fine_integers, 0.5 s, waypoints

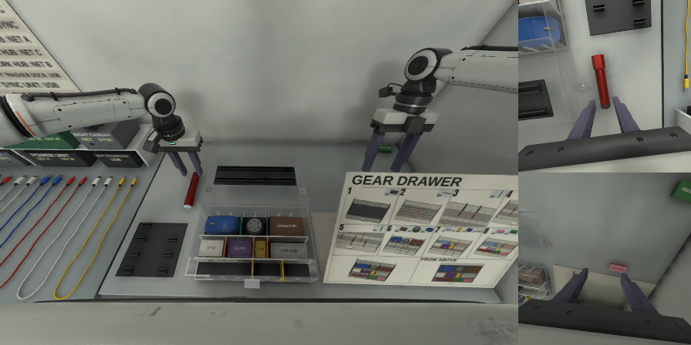R 472 -361 123, -32 0 -95, 3 -100 -1, 78. L 512 231 52, 0 0 -100, 0 100 0, 42. Base. Head 0 52. Camera 145 0 518, 62 0 -79, 0 -100 0
47182,-36090,12299,-30903,-464,5102,7807,51238,23068,5243,-17,-31410,11,4229,0,0,0,9,9065

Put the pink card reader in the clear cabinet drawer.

44945,-40234,6944,-30987,-98,5198,7807,51238,23056,5189,-19,-31408,7,4229,-1,-1,0,27,9060
